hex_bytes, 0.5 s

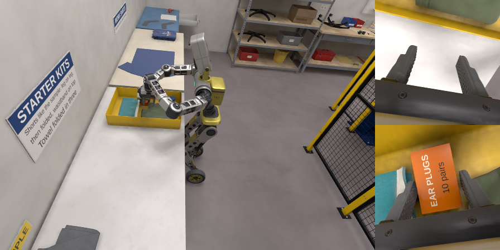R -263 1171 1520, 1 85 53, 100 0 -1, 63. L -181 947 1200, -5 100 0, 100 5 1, 60. Base. Camera 2010, 7 68 73, 99 -11 0

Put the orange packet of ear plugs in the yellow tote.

8B48016E28008008006D9800800800800800800746800800800
